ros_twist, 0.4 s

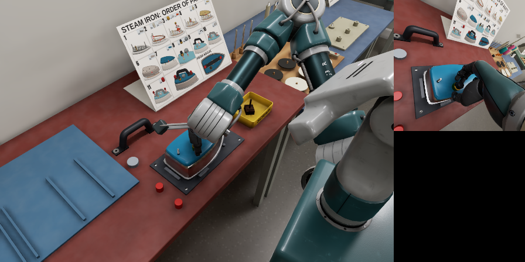R 406 -129 95, 0 0 -100, 65 -76 0, 29, tips 15 24 124, 24 69 125, 6 69 125, -10 40 66, -21 39 60. Base. Camera 113 308 707, 38 -57 -72, -83 -56 0

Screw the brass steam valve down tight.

twist: {linear: {x: 0.001, y: 0.002, z: 0.001}, angular: {x: 0.01, y: -0.01, z: 0.15}}
gripper: {position: 0.028}
thumb: {thumb_x: 0.000, thumb_y: 0.005, thumb_z: 0.000}
index: {index_x: 0.000, index_y: 0.000, index_z: 0.000}
middle: {middle_x: 0.000, middle_y: 0.000, middle_z: 0.000}
ring: {ring_x: 0.000, ring_y: 0.000, ring_z: 0.000}
little: {little_x: 0.000, little_y: 0.000, little_z: 0.000}
cmd_vel: {linear: {x: 0.000, y: 0.000}, angular: {z: 0.000}}
